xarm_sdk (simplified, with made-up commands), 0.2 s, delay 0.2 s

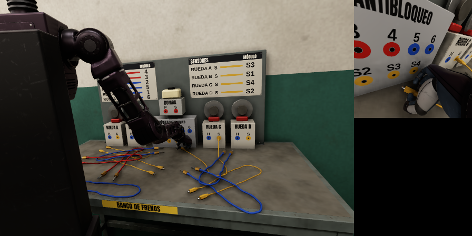R 460 -452 12, 42 18 -89, 39 -92 0, 13, tips 14 21 90, 14 58 92, 6 36 62, -9 33 55, -18 33 50. Base. Camera -575 -319 423, 97 -11 -22, -13 -99 -7
arm.set_servo_cartesian([460.3, -451.8, 11.6, 179.7, -27.1, 23.2])
arm.set_gripper_position(138)
arm.move_thumb(13.9, 21.3, 90.2)
arm.move_index(14.3, 57.8, 91.8)
arm.move_middle(5.7, 36.2, 62.2)
arm.move_ring(-8.5, 33.5, 55.5)
arm.move_little(-17.6, 32.7, 50.3)
base.move(0.0, 0.0, 0.0)

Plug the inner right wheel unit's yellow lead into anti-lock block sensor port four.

arm.set_servo_cartesian([461.5, -451.6, 1.4, 180.1, -27.2, 23.4])
arm.set_gripper_position(141)
arm.move_index(13.6, 58.0, 91.5)
arm.move_middle(5.7, 36.2, 62.3)
arm.move_ring(-8.6, 33.5, 54.9)
arm.move_little(-17.4, 32.7, 50.3)
base.move(0.1, 0.0, 0.0)
